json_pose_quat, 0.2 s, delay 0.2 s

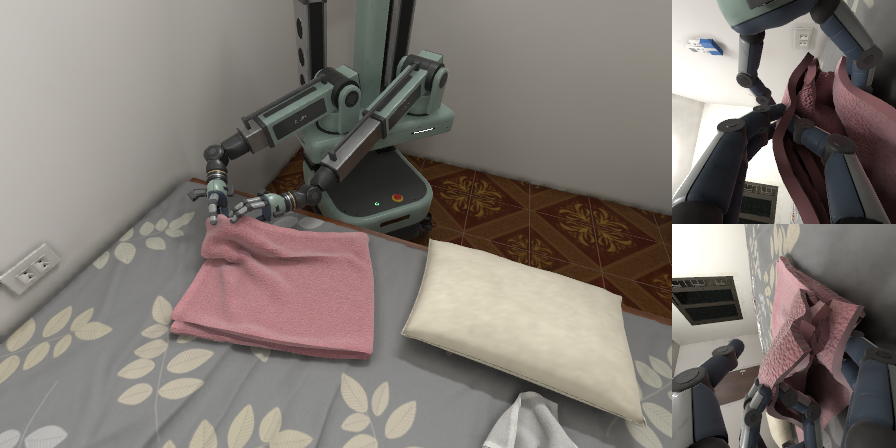R 362 -660 86, 93 -20 -31, -30 6 -95, 88, tips 0 -53 146, 12 52 147, -12 52 147. L 367 -610 107, 21 -97 13, 3 -12 -99, 0, tips 0 8 145, 12 -4 147, -12 -7 148. Camera 1068 -612 775, -63 28 -73, 39 92 1
{"right": {"position": [0.362, -0.660, 0.086], "rotation": [0.368, -0.508, 0.628, -0.460], "gripper": 0.088, "thumb": [0.000, -0.053, 0.146], "index": [0.012, 0.052, 0.147], "middle": [-0.012, 0.052, 0.147]}, "left": {"position": [0.367, -0.610, 0.107], "rotation": [0.083, -0.070, 0.656, -0.747], "gripper": 0.000, "thumb": [0.000, 0.008, 0.145], "index": [0.012, -0.004, 0.147], "middle": [-0.012, -0.007, 0.148]}}

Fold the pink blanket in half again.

{"left": {"position": [0.369, -0.610, 0.118], "rotation": [0.085, -0.067, 0.635, -0.765], "thumb": [0.000, -0.020, 0.128], "index": [0.012, 0.017, 0.134], "middle": [-0.012, 0.017, 0.134]}}
